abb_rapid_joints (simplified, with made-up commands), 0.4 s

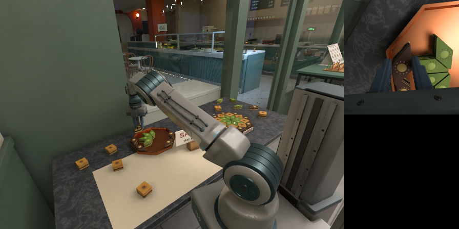R joints 59 62 -32 56 30 70 33, 260 -649 934, 0 0 -100, -86 50 0, 30. Torso joints 545. Base. Camera 330 231 1415, -27 -86 -44, -94 33 -6
MoveAbsJ [59.2,61.6,-31.8,55.5,29.9,69.6,33.3], v10, fine, tool0;
g_MoveTo 29.8;
Set_torso [544.8];
Set_base [0.0,0.0,0.0];

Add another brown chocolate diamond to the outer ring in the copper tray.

MoveAbsJ [59.2,62.0,-31.8,55.2,29.9,69.5,33.5], v10, fine, tool0;
g_MoveTo 25.9;
Set_base [0.1,0.0,0.0];
